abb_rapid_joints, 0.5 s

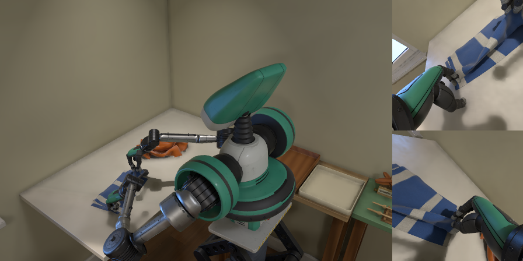R joints 57 18 -57 75 31 -63 33, 624 -37 56, 2 1 -100, 97 25 2, 0, tips 15 37 126, 24 52 126, 8 50 127, -10 43 56, -22 42 51. L joints 43 47 -60 109 24 -75 67, 499 174 17, -4 -1 -100, -98 -18 4, 41, tips 15 -19 124, 23 -75 125, 6 -75 125, -10 -40 66, -21 -39 60. Torso joints 276. Base. Camera -424 848 1072, 52 -68 -51, -79 -61 0
T_ROB_R: MoveAbsJ [57.4,18.2,-57.2,74.8,30.7,-63.3,33.4], vmax, fine, tool0;
T_ROB_R: g_MoveTo 0.0;
T_ROB_R: Set_thumb [15.3,36.9,125.9];
T_ROB_R: Set_index [24.2,51.7,126.1];
T_ROB_R: Set_middle [7.8,50.1,126.8];
T_ROB_R: Set_ring [-10.3,43.1,56.0];
T_ROB_R: Set_little [-22.0,41.9,51.0];
T_ROB_L: MoveAbsJ [43.2,46.9,-59.5,108.9,23.7,-74.9,67.2], vmax, fine, tool0;
T_ROB_L: g_MoveTo 41.2;
T_ROB_L: Set_thumb [14.8,-18.8,124.2];
T_ROB_L: Set_index [23.5,-75.1,125.4];
T_ROB_L: Set_middle [6.3,-74.9,124.9];
T_ROB_L: Set_ring [-9.9,-40.3,65.9];
T_ROB_L: Set_little [-21.3,-39.1,60.0];
Set_torso [275.7];
Set_base [0.0,0.0,0.0];

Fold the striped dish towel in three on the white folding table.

T_ROB_R: MoveAbsJ [61.2,12.3,-57.0,63.0,32.6,-59.0,28.0], vmax, fine, tool0;
T_ROB_R: Set_thumb [16.5,54.7,120.2];
T_ROB_R: Set_index [21.9,43.8,123.2];
T_ROB_R: Set_middle [5.7,41.0,122.1];
T_ROB_R: Set_ring [-10.4,43.4,55.9];
T_ROB_R: Set_little [-21.3,41.1,51.3];
T_ROB_L: MoveAbsJ [43.2,46.8,-59.6,108.6,23.9,-74.9,67.1], vmax, fine, tool0;
T_ROB_L: g_MoveTo 42.3;
T_ROB_L: Set_thumb [14.9,-18.8,124.1];
T_ROB_L: Set_index [23.8,-76.2,126.1];
T_ROB_L: Set_middle [6.3,-74.8,125.0];
T_ROB_L: Set_ring [-10.3,-40.5,66.4];
T_ROB_L: Set_little [-20.9,-39.4,59.3];
Set_base [-0.2,0.0,0.0];
